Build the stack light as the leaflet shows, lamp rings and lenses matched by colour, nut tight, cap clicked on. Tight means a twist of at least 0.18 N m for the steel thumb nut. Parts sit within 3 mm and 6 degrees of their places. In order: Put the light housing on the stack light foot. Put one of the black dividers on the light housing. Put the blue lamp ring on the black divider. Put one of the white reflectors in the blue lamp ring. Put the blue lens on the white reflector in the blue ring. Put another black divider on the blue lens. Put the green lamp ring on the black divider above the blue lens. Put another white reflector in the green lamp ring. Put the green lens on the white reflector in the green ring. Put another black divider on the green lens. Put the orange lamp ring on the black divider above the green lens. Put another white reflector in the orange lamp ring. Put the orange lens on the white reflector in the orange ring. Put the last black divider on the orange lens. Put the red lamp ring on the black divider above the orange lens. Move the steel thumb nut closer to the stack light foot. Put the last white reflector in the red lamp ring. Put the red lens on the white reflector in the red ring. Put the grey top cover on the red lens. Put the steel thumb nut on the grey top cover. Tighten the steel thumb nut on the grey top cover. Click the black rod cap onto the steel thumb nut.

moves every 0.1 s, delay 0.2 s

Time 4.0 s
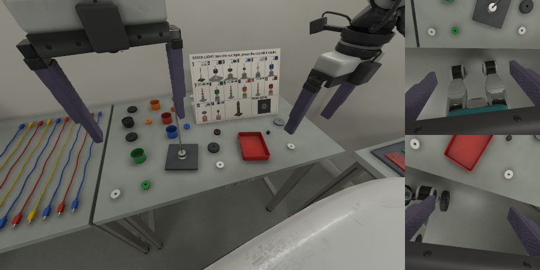C546 R570572329500600500590500544128e626534289 L475548303500600500591500541128e417491256 E475546

hold
L497502503501500500500
L491504508503501501495
L483507514504502502500
L477509519506502502496
L473511523508502503500
L470513526509503503496
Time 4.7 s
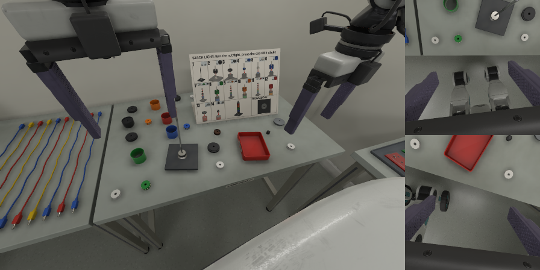C546 R570572329500600500590500544128e626534289 L468551308498600506592499539119e414493255 E475546

L469514528509504503500e485507494
L468514528509503504496
L468513528510503504500
L468513527510503504496
L468513527510503504500
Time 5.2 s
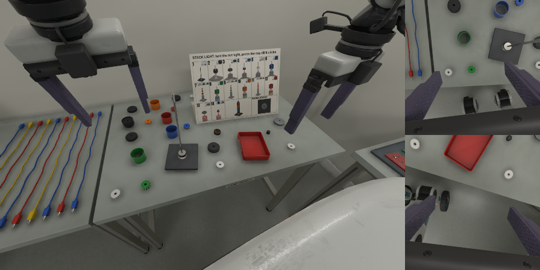C546 R570572329500600500590500544128e626534289 L451558324493597524594499533111e405498253 E475546

L469513528510503503496e486510495
L469514528509503503500e487510495
L470515528509503504496e488512497
L472516529510503503500e490514499
L476519530509503503495
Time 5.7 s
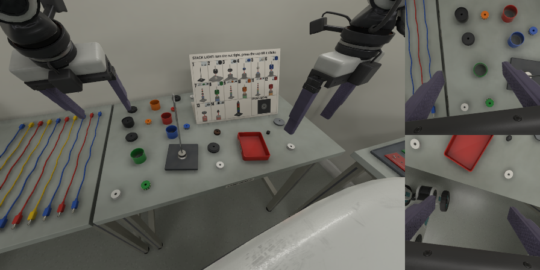C546 R570572329500600500590500544128e627534289 L433567340488591541596500527099e398505251 E475546

L480522531509502503500
L485525531508502502497
L489527531508503502500
L492528531508502502496e504518512
L493528531507502501500e507518513
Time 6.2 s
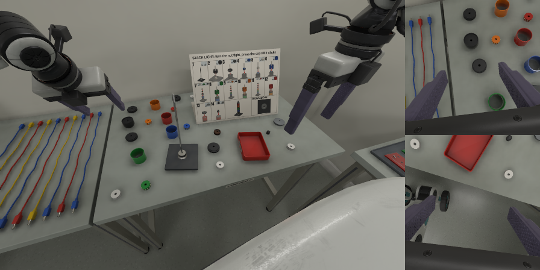C546 R570572329500600500590500544128e626534289 L423579357487583555598501522091e396515254 E475546

L493528532507502501496
L493527530507502501500
L494525528506502501500
L494522524506502501500
L497519521505501501497
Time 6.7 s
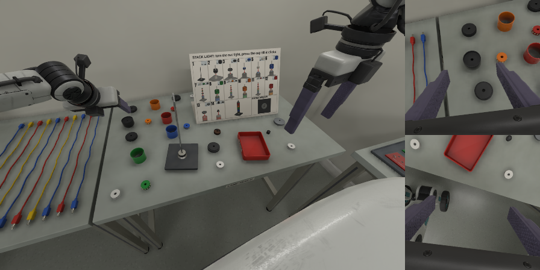C546 R570571329500600500590500544128e626535289 L418594373487575564598501518083e400527261 E475546

L498514516504501501507
L498510511503501501500
L499506507
hold
hold
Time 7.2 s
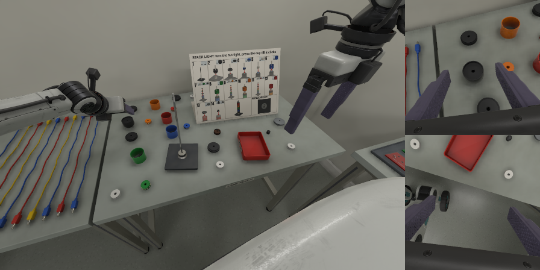C546 R570571329500600500590500544128e626534289 L417601381488571569599501516080e404534265 E475546

L499500500
L499500500
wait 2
L500500500
L499503502
L499508504500500500503
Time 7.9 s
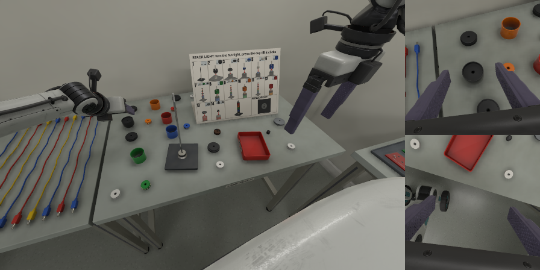C546 R570571329500600500590500544128e626534289 L417602382487571569599501516080e404534265 E475546

L499513505e507506506
L499516507500500500496
L499518508
L498520509500500500494
L498519510
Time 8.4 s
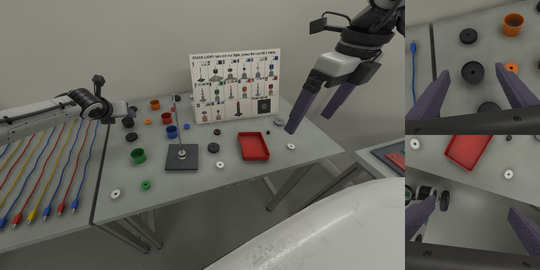C546 R570572329500600500590500544128e626534289 L416609385488571569599501516083e408539268 E475546

L498518509
L498515507
L498512506
L499509505
L499506504501500500503
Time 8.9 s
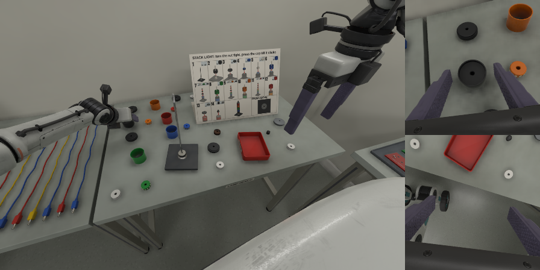C546 R570572329500600500590500544128e626534289 L415619389488571569599501516074e415548271 E475546

L500503502
hold
hold
L500500500500500500496
hold
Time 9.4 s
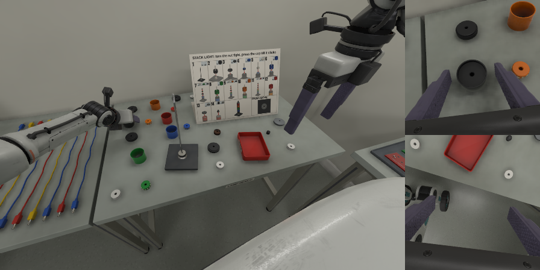C546 R570572329500600500590500544128e626534289 L415620390488571570599501516077e417550271 E475546

hold
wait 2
L500500500500500500496
hold
L500500500500500500496
hold
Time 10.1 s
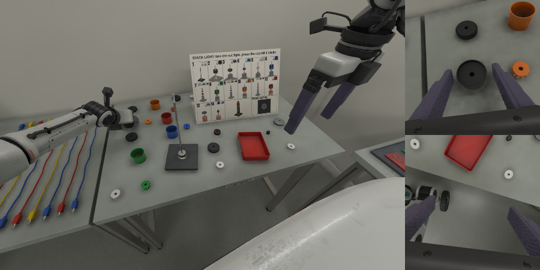C546 R570572329500600500590500544128e626534289 L415620390488571570599501516069e417550271 E475546

L500500500500500500496
hold
L500500500500500500496
hold
L500500500500500500496
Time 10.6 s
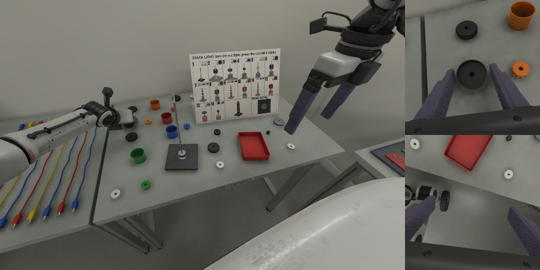C546 R570572329500600500590500544128e626534289 L415620390488571570599501516057e417550271 E475546

hold
L500500500500500500496
hold
L500500500500500500496
hold
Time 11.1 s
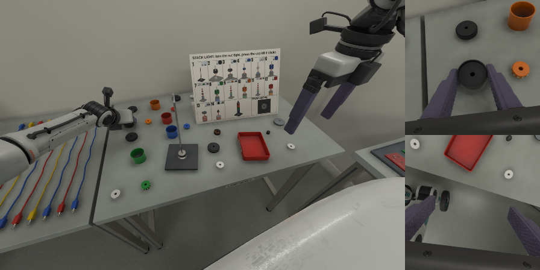C546 R570572329500600500590500544128e626534289 L415620390488571570599501516049e417550271 E475546

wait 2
L500492499
L500483498
L500474498
L501468497e489476497
L504462495500501500500
L507459492499502500500
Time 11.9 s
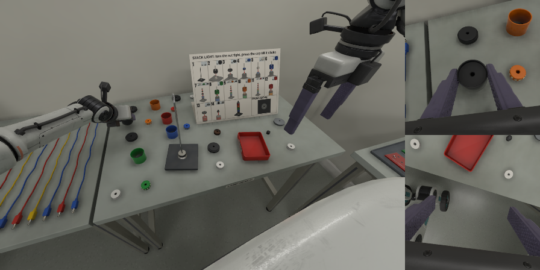C546 R570572329500600500590500544128e626535289 L415612389488570570599501516049e412542270 E475546

L512460489499504500500
L517462485500506500500
L520464483500507500500e484475486
L521464483500508499500e487476487
L522465483500508499500e489478487
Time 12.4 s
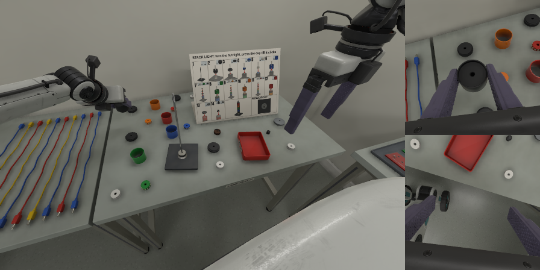C546 R570572329500600500590500544128e626534289 L421590383492570570600502509049e403528264 E475546

L521466483499508500500
L521465483499508500500
L521465482500508500500
L520466482500508500500
L520466483500508499500e496483489
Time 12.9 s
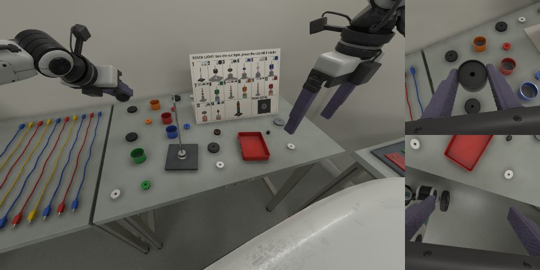C546 R570572329500600500590500544128e626534289 L433570374503571571600501494049e398517257 E475546

L521465483500508499500
L522465482499508500500
L524467481499508500500
L526471481500508500500
L530477480500508500500
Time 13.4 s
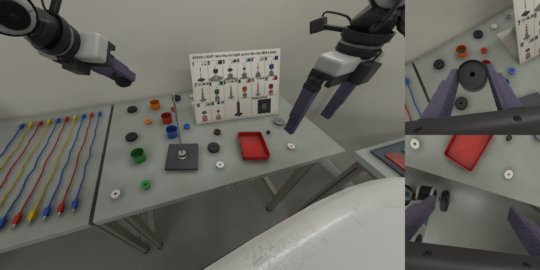C546 R570572329500600500590500544128e626534289 L445551363514571569598501479049e397509252 E475546

L535485479500508500500e504488497
L539494480500508500500
L540503481500506500500
L538507484500505500500
L535508486500505500500
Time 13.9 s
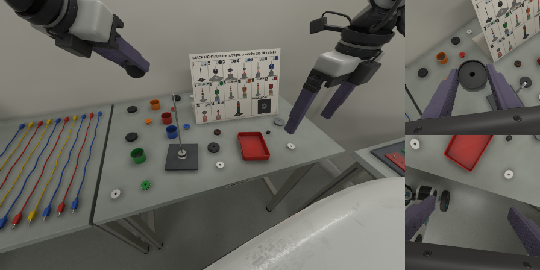C546 R570572329500600500590500544128e626534289 L464543352523571567594502465049e399504251 E475546

L530507488500504499500
L524506490500504499500e507496504
L518505492
L513504494499502500500
hold
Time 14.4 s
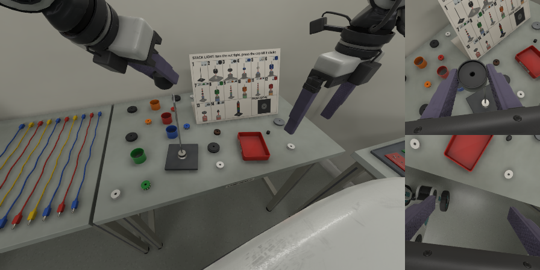C546 R570572329500600500590500544128e626534289 L479546346529571565591501459049e402502253 E475546

L501501500
hold
hold
hold
L500502500
L499504500
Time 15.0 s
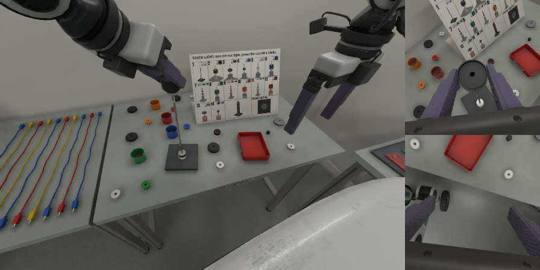C546 R570572329500600500590500544128e626534289 L483547344530571564590501457049e404502254 E475546

L499505500
L500504500
L500504500
L500505500
L500505500
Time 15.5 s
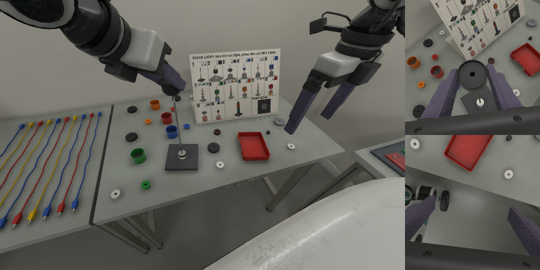C546 R570572329500600500590500544128e626534289 L483550344530571564590501457049e403503254 E475546

L500504500
L500504500
L500504500
L499504500
L499504500
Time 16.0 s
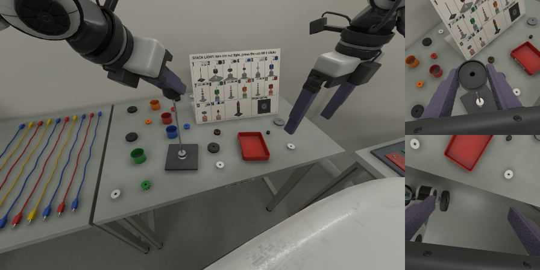C546 R570572329500600500590500544128e626534289 L483552344530571564590501457049e403504255 E475546

L500505500
L500505500
L500505500
L500505500
L500505500
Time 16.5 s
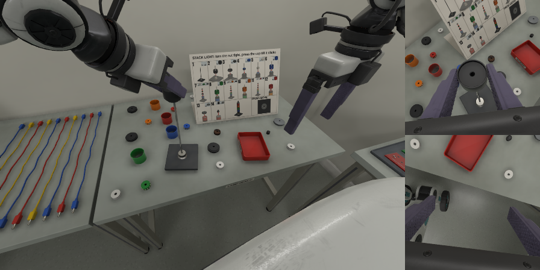C546 R570572329500600500590500544128e626534289 L483554344530571564590501457049e403505255 E475546

L499504500
L499504500
L500504500
L500500500
hold
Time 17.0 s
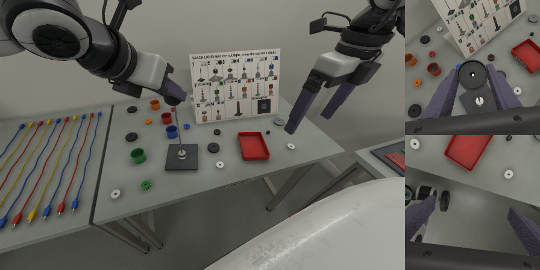C546 R570572329500600500590500544128e626534289 L483557344530571564590501457049e402506256 E475546

hold
hold
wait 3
L499501500
L499503500501500500500
L499505500
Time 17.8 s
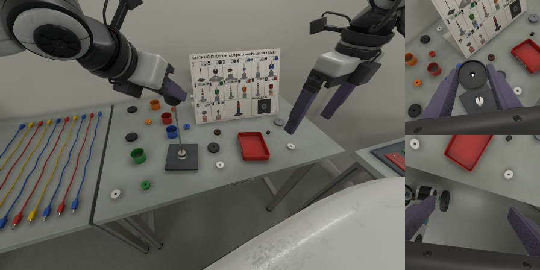C546 R570572329500600500590500544128e626534289 L483557344530571564590501457049e402506255 E475546

L499505501
L499505500
L499506500
L500506501
L500505501
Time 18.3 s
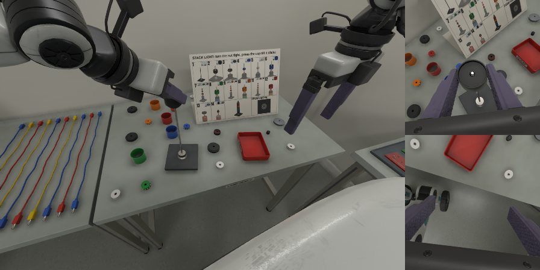C546 R570572329500600500590500544128e626534289 L483559344530570564590501457049e402507256 E475546

L500505500
L499506500
L500505500
L500504500
L500504500
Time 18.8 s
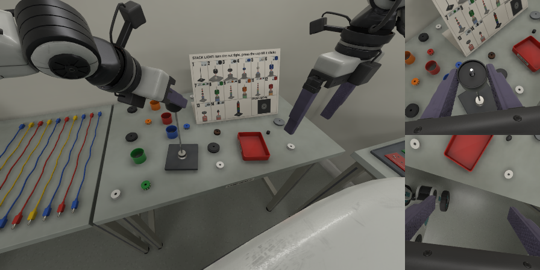C546 R570572329500600500590500544128e626534289 L483562344530571564590501457049e402509256 E475546

L500505500
hold
L500501500
hold
hold
